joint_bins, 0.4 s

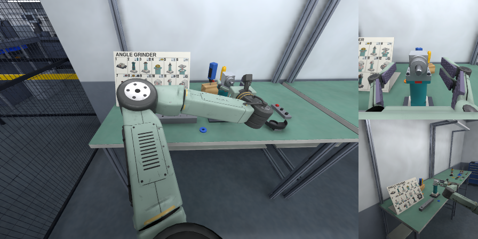R joints -35 113 92 119 161 91 -103, 849 -137 236, 98 18 2, 18 -98 0, 100. Torso joints 620. Base. Head 9 39. Camera 241 13 481, 77 12 -63, 15 -99 0

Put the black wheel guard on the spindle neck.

128 129 125 136 126 136 127 212 128 128 128 128 128 128
